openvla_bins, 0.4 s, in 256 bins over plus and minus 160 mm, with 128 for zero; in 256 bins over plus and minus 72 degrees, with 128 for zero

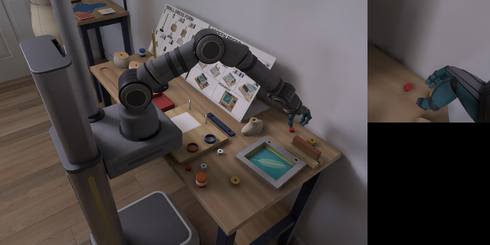R 446 5 1074, 7 74 67, 95 -26 18, 35, tips 13 16 104, 18 64 105, 4 63 105. Base. Camera 762, 0 -77 -64

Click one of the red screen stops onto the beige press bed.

128 129 139 127 126 129 113 128 128 128 128 128 128 128 128 128 128 128 128
